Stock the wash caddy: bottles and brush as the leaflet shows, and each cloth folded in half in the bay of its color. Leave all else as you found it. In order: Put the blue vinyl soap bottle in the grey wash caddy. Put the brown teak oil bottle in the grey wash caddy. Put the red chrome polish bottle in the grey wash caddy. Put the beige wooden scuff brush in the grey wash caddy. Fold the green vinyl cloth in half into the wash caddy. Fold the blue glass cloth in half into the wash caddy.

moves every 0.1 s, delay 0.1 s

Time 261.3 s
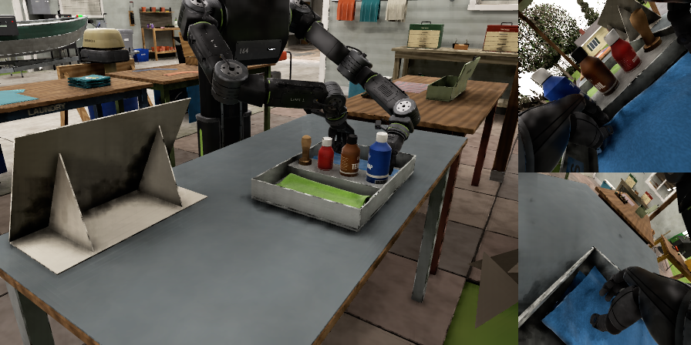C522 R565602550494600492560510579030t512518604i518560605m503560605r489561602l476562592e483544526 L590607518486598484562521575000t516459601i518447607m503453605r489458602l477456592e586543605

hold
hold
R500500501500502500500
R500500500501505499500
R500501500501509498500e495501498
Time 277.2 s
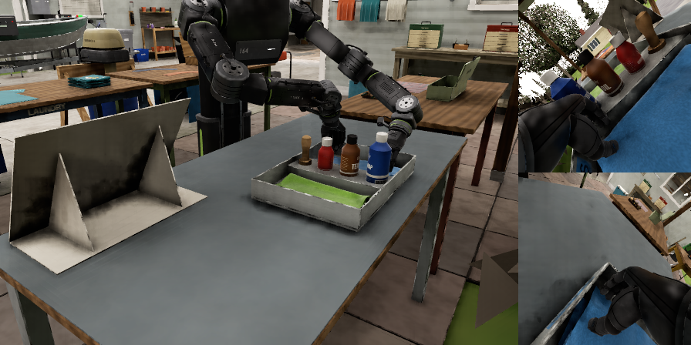C522 R560603559492599488550515585036t512514605i517563606m503562605r490561602l477563592e483544526 L591604517486598484562521575030t513480604i518442605m503435606r489441602l477440592e586542604

R501504504t501502499l500498500 L498490503m500499500
R501504504t501508498i500494499m500494499 L499489504m500502500e509495506
R501504503t500501500i500499500m500499500 L500487506m500507499
R501505503t500507499i500497499m500499500 L501487507m500507499
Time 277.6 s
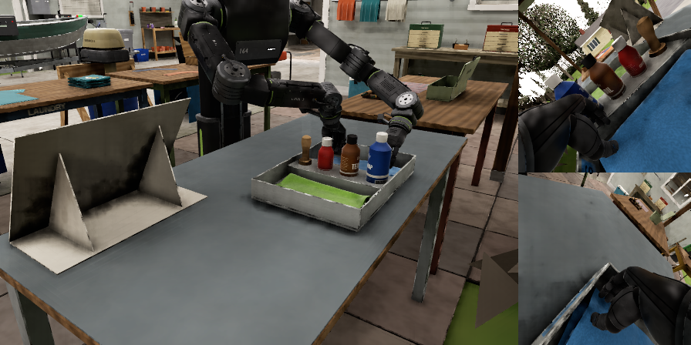C522 R560605561492599488550514585022t513521604i517556605m503557605r490559602l477560592e484544527 L591602517486598484563521575030t512480604i518442605m503435607r489441602l477440592e588542606

R500505503t500499500i500502500m500501500 L502487508m500505499
R499505502t500499500 L501488507
R499504501 L500490507500500500500
R499504501 L501490507
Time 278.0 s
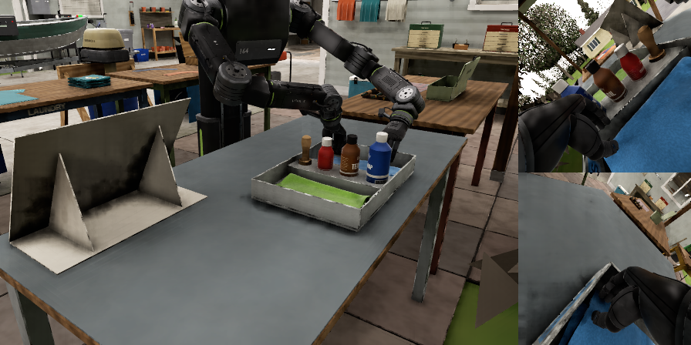C522 R561607561492599488550515585023t513522604i517557605m503558605r490559602l477560592e485545528 L592598519486598484562521575027t512480604i518442605m503441606r489441602l477440592e592540610

R499504501 L501491507
R499504500 L502491508
R499503500 L501491508
R500502500 L501492508
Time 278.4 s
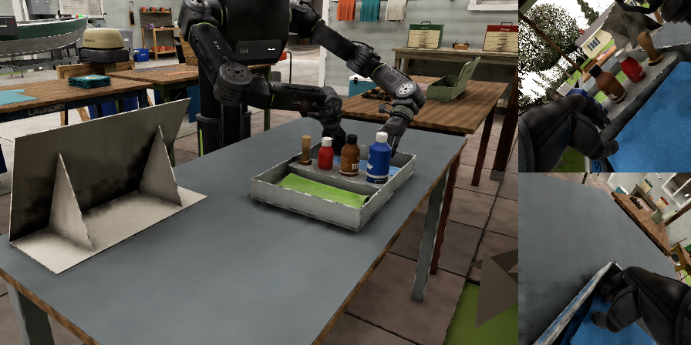C522 R561608561492599488550515585023t513521604i517557605m503558605r490559602l477560592e485546528 L593595522486598484562521575027t512480604i518442605m503441605r489441602l477440592e595539613

R500502500 L501494507
L500496506
L500497504
hold
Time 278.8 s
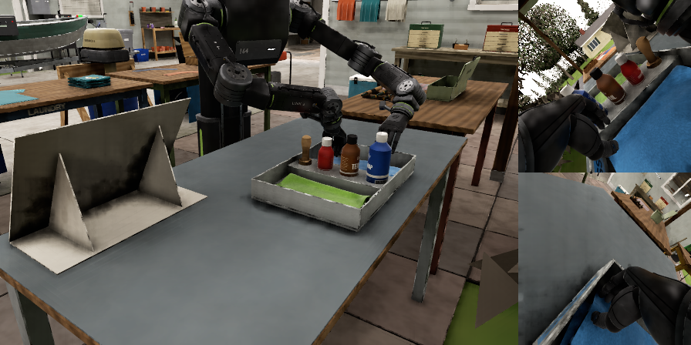C522 R561609561492599488550514585023t513521604i517557605m503558605r490559602l477560592e485546529 L593593524486598484562521575027t512480604i518442605m503441605r489441602l477440592e597539616

hold
L499499501
Ri501501500
Rm500500501
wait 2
R498499500
R498497500t500499500i500502500m501501500
R498494500i499502501m501502500
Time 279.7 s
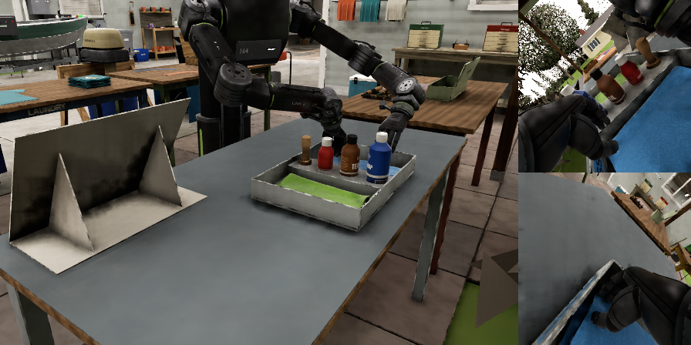C522 R561609561492599488550514585023t513521604i518557605m503557606r490559602l477560592e485546529 L593593524486598484562521575027t512480604i518442605m503441605r489441602l477440592e597539617

R498493501t500498501i499503501m500503500r500501500l500501500
R498494501i500501500m500501500
R498497501502501500500t500498500m499501499r500502500l500502500
R497499501504502500500
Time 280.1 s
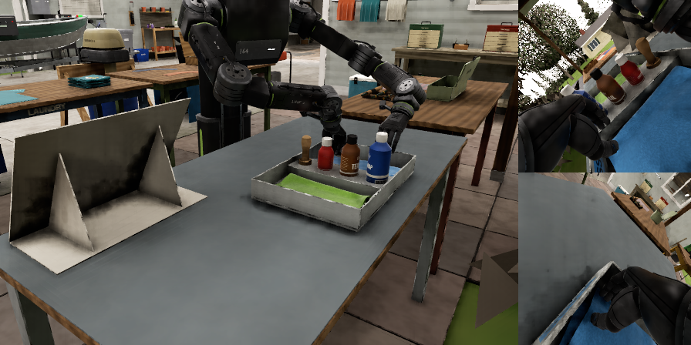C522 R561607561492599488550515585028t513519605i518560606m504560606r490559602l477561592e485546528 L593593524486598484562521575027t512480604i518442605m503441605r489441602l477440592e597539617

R496500501506503500500i500501500m500501500r500502500l500502500
R495499501508504500500t500499500
R493500501511505500500t500498500i500502500m500502500l500502500
R492501502513507501500r500501500
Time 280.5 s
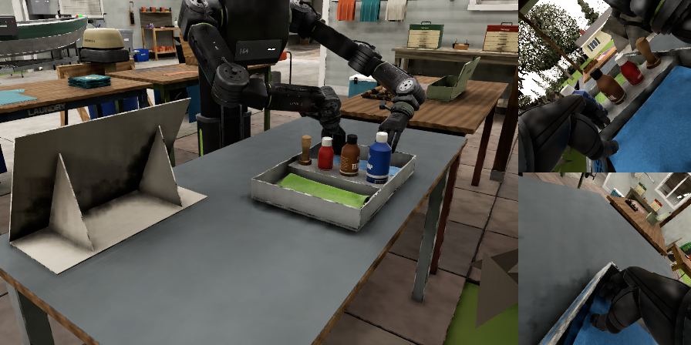C522 R560607562492600495553509584030t512518604i518561605m503561605r490562602l477563592e482547528 L594593524486598484562521575027t512480604i518442605m503441605r489441602l477440592e597539617

R491501502514507501500
R492501503513507500500
R493501503511505500500
R495501502508504500500
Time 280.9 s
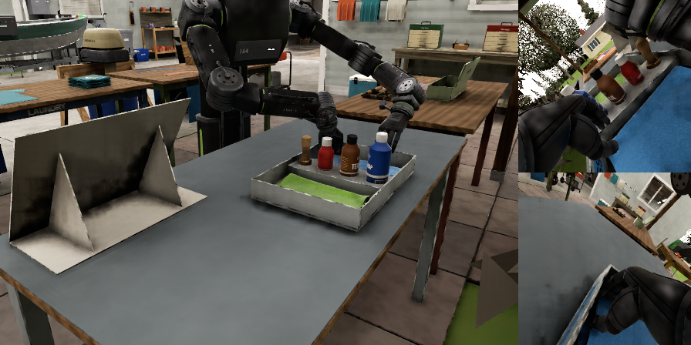C522 R557608563491599511559497581033t512517604i518562605m503562605r490562602l477564592e478550528 L593593524486598484562521575027t512480604i518442605m503441605r489441602l477440592e597539617

R496500502
hold
hold
R499500501501500500500
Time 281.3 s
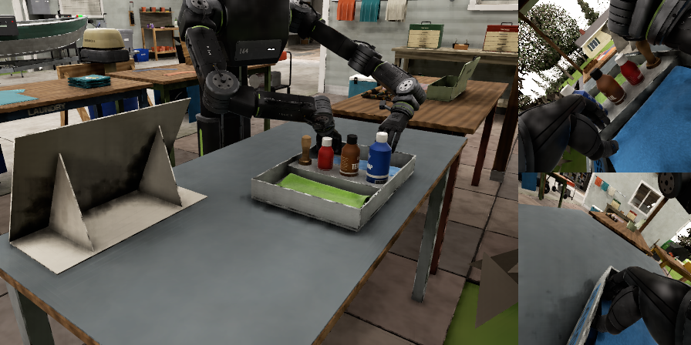C522 R556608563491598516561493579033t512517604i518562605m503562605r490562602l477564592e476551528 L593593524486598484562521575027t512480604i518442605m503441605r489441602l477440592e597539617

hold
hold
hold
hold
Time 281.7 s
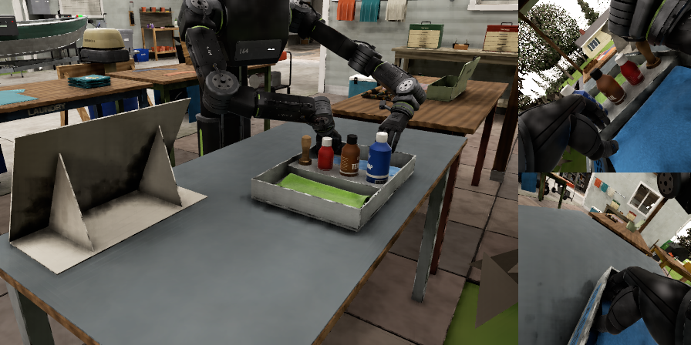C522 R557608564491598517561492579033t512517604i518562605m503562605r490562602l477564592e476552529 L593593524486598484562521575027t512480604i518442605m503441605r489441602l477440592e597539617

hold
R499499501
R500499501
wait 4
R499500501
R499502501
R500504501
R500504501
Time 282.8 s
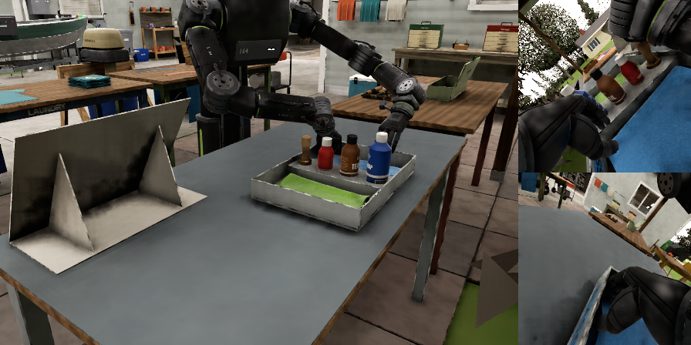C522 R557608564491598517561492579033t512517604i518562605m503562605r490562602l477564592e477552529 L593593524486598484562521575027t512480604i518442605m503441605r489441602l477440592e597539617

R501504501
hold
R500502501
hold
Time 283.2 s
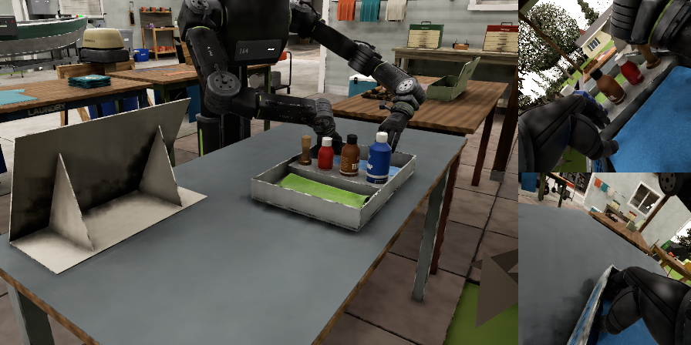C522 R557610564491598517561492579033t513516604i518562605m503562605r490562602l477564592e477552529 L593593524486598484562521575027t512480604i518442605m503441605r489441602l477440592e597539617

hold
Rr500499500l500499500
R500501501t500507499i500496499m500499500r500494500l500494500
Rt501513498i500493499m500497500
R501501502t501518496i499491498m500496499
Rt501515496i499492498m500495499r500497500l500497500
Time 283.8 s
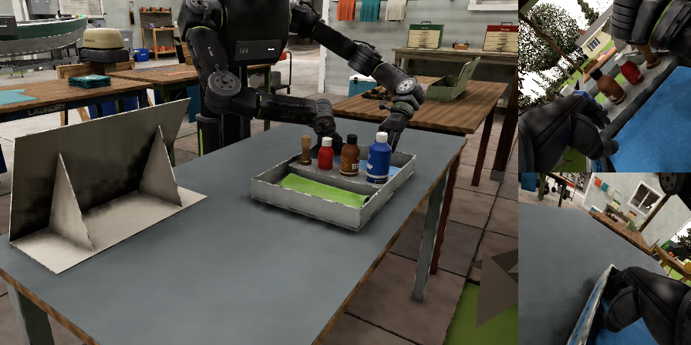C522 R558610564491598517561492579021t514525603i518557605m503560605r490557602l476559592e478552530 L593593524486598484562521575027t512480604i518442605m503441605r489441602l477440592e597539617

R501500503t500510497i500494499m500495499r500497500l500497500
R501500503i500496500m500496500r500497500l500497500
R501499503t500503500i500497500m500497500r500496500l500497500
R501499503t500503500i500497500m500497500l500496500
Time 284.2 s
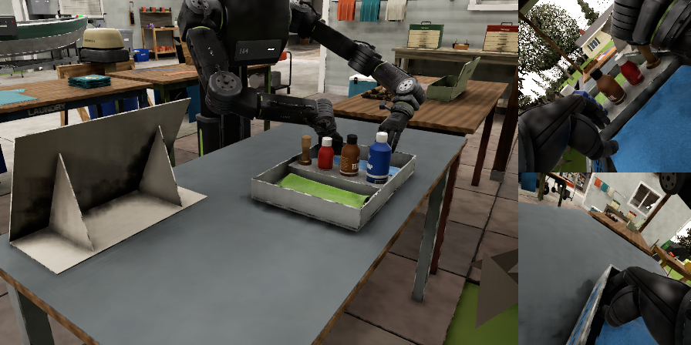C522 R558610565491598517561492579002t514537600i517549603m503555604r490554602l476555592e478552530 L593593524486598484562521575027t512480604i518442605m503441605r489441602l477440592e597539617

Rt500503500i500497500m500497500r500497500
R500500503t500503499i500496499m500497500r500497500l501497500
R500500503t500503499i500496499m500497500r500496500l501497500
R500500503i500496499m500497500l500497500
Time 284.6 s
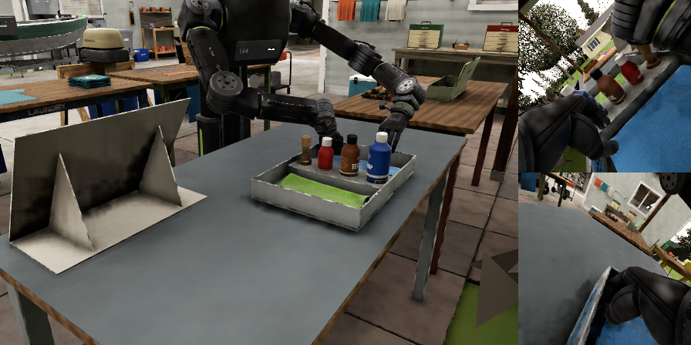C522 R559610565491598517561492579000t514539600i517547604m503551604r490550602l477551592e479552530 L593593524486598484562521575027t512480604i518442605m503441605r489441602l477440592e597539617

R500500502t500501500i500497499m500499500
Rt500500501i500498500r500498500l500498500
Rt500497502i500499500m500501501
Rt500496502i500500501
Rr500498500l500498500
Rt500497501
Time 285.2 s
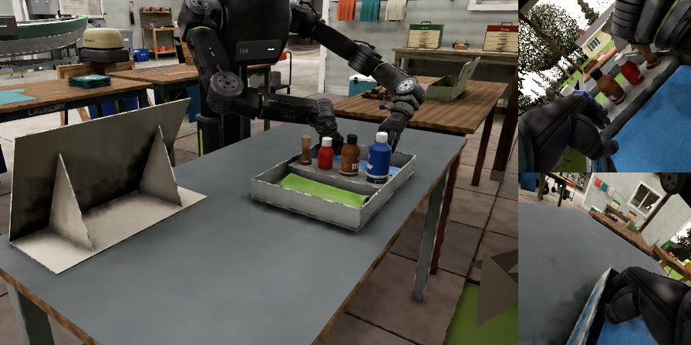C522 R559610566491598517561492579000t513535602i518547605m503549604r490546602l477548592e479553531 L593593524486598484562521575027t512480604i518442605m503441605r489441602l477440592e597539617

Rt500497501i500501500
hold
R499499500t499497501
R499497500i500501500m500501501l500501500
R499494500t500496500i500503500m500502501r499504501l500504500
R500491500499500500500t500493501i500506501m500505501r500509500l500508500
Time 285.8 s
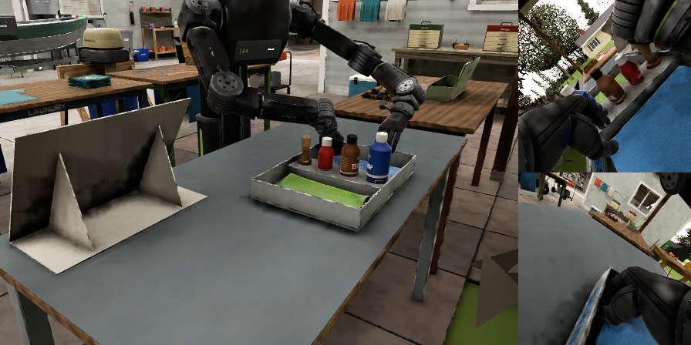C522 R559610566491598517561492579006t513531604i518548605m503550604r490545602l477547592e479552530 L593593524486598484562521575027t512480604i518442605m503441605r489441602l477440592e597539617

R500488499t500491501i500509501m500508501r500509500l500511500
R501487498497500500500t500494500i500505500m500505500r500508500l500507500
R502486496495500500500t500494500i500505500m500505500r500507500l500507500e505488492
R503486496493500500500t500497500i500502500m500502500l500504500
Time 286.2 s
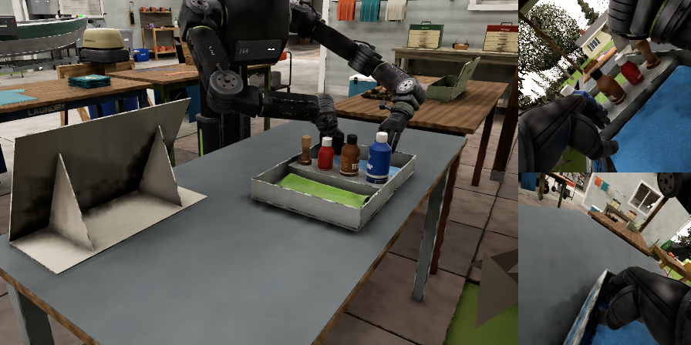C522 R559607565491598516561493579021t513523605i518556605m503556605r490555602l477557592e479551529 L593593524486598484562521575027t512480604i518442605m503441605r489441602l477440592e597539617

R502487495493500500500t500497500i500503500m500503500r500504500l500504500
R502488495493500500500t500498500i500503500
R501489494494500499500i500502500m500502500l500502500
R502489494495500499500t500498500r500501500
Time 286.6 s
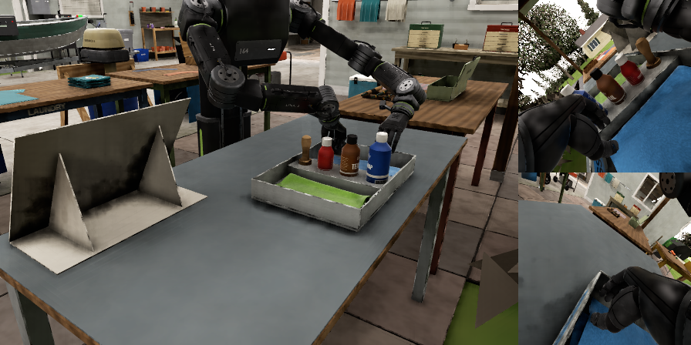C522 R560602563491599507561500579028t513519604i518560605m503560605r490560602l477562592e481546526 L594593524486598484562521575027t512480604i518442605m503441605r489441602l477440592e597539617

R502489494495500499500m500501500
R502489493495499498500i500501500m500501500r500501500l500501500
R503489493495499498500
R502490492496500498500r500501500
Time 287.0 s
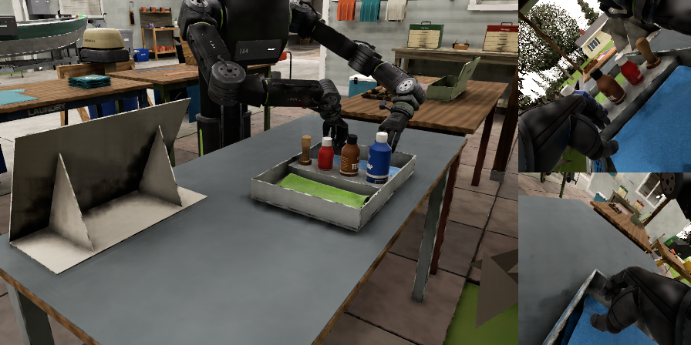C522 R562599561493600501561503579031t512518604i518561605m503561605r490561602l477563592e481544525 L593593524486598484562521575027t512480604i518442605m503441605r489441602l477440592e597539617

R501490491497500498500
R501491491497500497500
R501492492
R500494494498500498500
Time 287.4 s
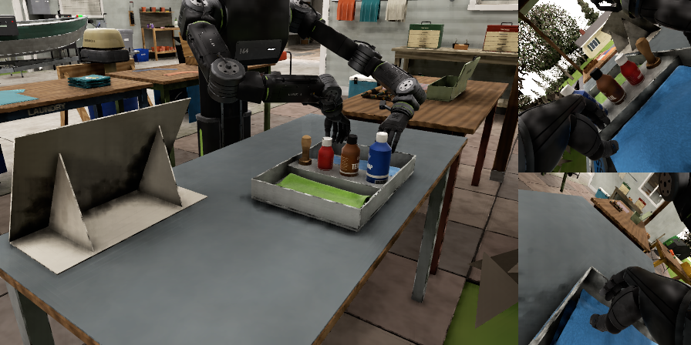C522 R563596558496600498561505579031t512518604i518561605m503561605r489562602l477563592e481542523 L593593524486598484562521575027t512480604i518442605m503441605r489441602l477440592e597539617

R499495496
R499497498499500499500
hold
hold
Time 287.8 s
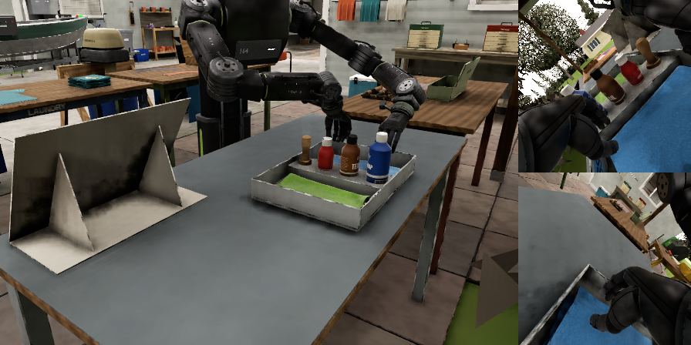C522 R563594556497600496561505579031t512518604i518561605m503561605r489562602l477563592e480542523 L593593524486598484562521575027t512480604i518442605m503441605r489441602l477440592e597539617

hold
R499497502t500498500i500501500m500501500r500501500l500501500 L500496503i500499500r500499500l500499500
R499493503500501500500t500497500i500502500m500502500r500502500l500503500 L501493506501500499500t500503500i500496500m500497500r500496500l500496500
R498486506500502499500t500496500i500504500m500504500r500503500l500504500 L502485512502501498500
R497480509500503499500t500498500i500502500m500502500r500502500l500502500 L503477518503502497500
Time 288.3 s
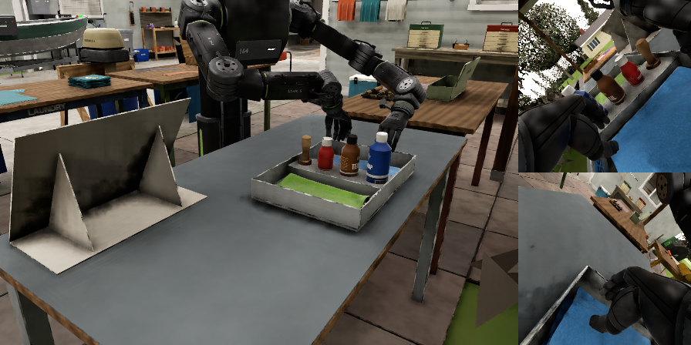C522 R563593556497600496561505579035t512516604i518563605m503563605r489563602l477565592e480542523 L594592525486598485562521575030t512482604i518439605m503439606r489439602l477437592e598538618

R496475511501504499500t500495500i500505500m500505500r500505500l500505500 L503470523504503496500t500505500i500496500m500495500r500496500l500495500
R495473513501505500500t500498500i500502500m500502500r500502500l500502500 L504466527505503495500t500503500i500498500m500498500r500498500l500498500
R495473513501505500500t500493500i500507500m500506500r500506500l501504500 L505467530505503496500t500507500i500494500m500494500r500494500l500494500e518477523
R494474513501505500500t500498500i500502500m500502500r500502500l500501500 L506469531505502496500t500502500i500498500m500498500r500498500l500498500
